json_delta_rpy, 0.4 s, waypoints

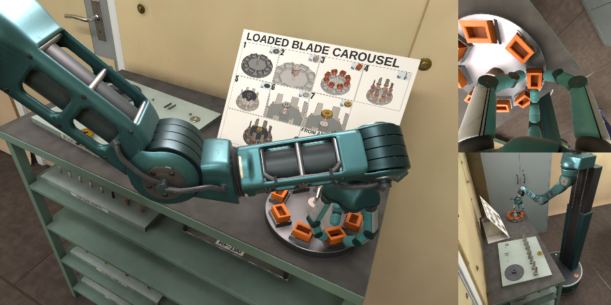R 291 -478 48, 1 0 -100, -100 -7 -1, 35, tips 0 -27 152, 22 13 152, -21 12 152. Base. Camera -165 -396 523, 77 22 -59, 30 -95 4

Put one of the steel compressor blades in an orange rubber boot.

{"arm": {"position": {"x": -15.5, "y": 16.1, "z": 40.0}, "rotation": {"roll": 0.1, "pitch": 0.7, "yaw": 0.2}, "grip": 0.31, "thumb": {"thumb_x": 0.0, "thumb_y": -5.1, "thumb_z": 0.0}, "index": {"index_x": 4.4, "index_y": 3.1, "index_z": 0.0}, "middle": {"middle_x": -6.1, "middle_y": 3.9, "middle_z": 0.0}}}
